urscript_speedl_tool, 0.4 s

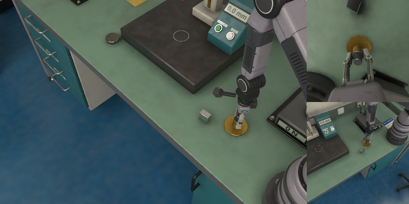R 244 910 578, 0 100 0, 5 0 100, 29. Camera 955, -3 81 59, 100 4 0

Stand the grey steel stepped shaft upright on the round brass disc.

speedl(in_tool([-0.001, 0.001, 0.012, 0.00, 0.00, 0.00]), a=5)
rq_move(203)
